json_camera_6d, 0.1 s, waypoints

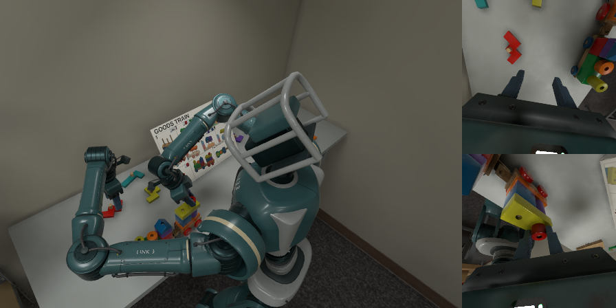R -147 169 993, 36 61 70, -26 -66 71, 29. L -411 163 938, -8 74 66, 71 51 -49, 58. Base. Camera 938, 8 -75 -66
{"right": {"position": [-0.147, 0.169, 0.993], "rotation": [-0.894, 0.441, 0.077, -0.263, -0.657, 0.707], "gripper": 0.029}, "left": {"position": [-0.411, 0.163, 0.938], "rotation": [0.703, -0.428, 0.567, 0.706, 0.512, -0.489], "gripper": 0.058}, "base": [0.000, 0.000, 0.000]}

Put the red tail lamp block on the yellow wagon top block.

{"right": {"position": [-0.147, 0.168, 0.993], "rotation": [-0.894, 0.441, 0.078, -0.263, -0.657, 0.707], "gripper": 0.043}, "left": {"position": [-0.411, 0.163, 0.939], "rotation": [0.703, -0.429, 0.567, 0.707, 0.512, -0.488], "gripper": 0.059}, "base": [0.000, 0.000, 0.001]}
